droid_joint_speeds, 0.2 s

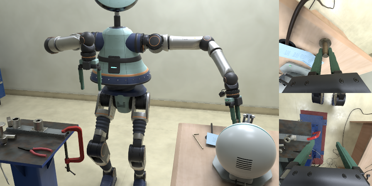R joints 94 10 -79 75 -89 101 -114, 475 -14 988, 0 1 -100, 0 100 1, 76. L joints 28 95 -60 74 98 -42 21, 338 694 792, 27 21 -94, -64 77 -1, 19. Torso joints 304. Camera 1580 447 1406, -92 -19 -36, -20 98 0

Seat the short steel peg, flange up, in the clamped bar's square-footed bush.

[-0.14, 0.27, 0.10, 0.25, -0.02, -0.25, 0.06, 0.15, 0.10, 0.12, 0.05, 0.12, 0.42, -0.18, -0.27, 1.00, 0.000]
